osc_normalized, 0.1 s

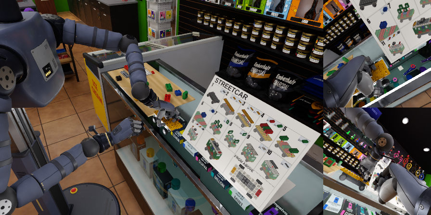R 452 -51 74, 78 37 -50, 45 21 87, 0, tips 21 44 80, 18 47 124, 6 43 74, -10 40 66, -22 39 60. L 564 19 37, 9 -10 -99, -89 -46 -3, 21, tips 17 -22 106, 17 -72 107, 6 -44 68, -10 -41 61, -22 -40 55. Base. Camera 511 -748 674, 2 82 -58, 100 -3 0

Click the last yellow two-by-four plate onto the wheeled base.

[0.000, 0.000, 0.000, 0.000, 0.000, 0.000, 1.00, 0.000, 0.000, 0.000, 0.000, 0.000, 0.000, 0.000, 0.000, 0.000, 0.000, 0.000, 0.000, 0.000, 0.000, 0.000, -0.001, -0.001, 0.003, 0.000, 0.000, 0.000, 0.54, 0.000, 0.000, 0.000, 0.000, 0.000, 0.000, 0.000, 0.000, 0.000, 0.000, 0.000, 0.000, 0.000, 0.000, 0.000, 0.000, 0.000, 0.000]
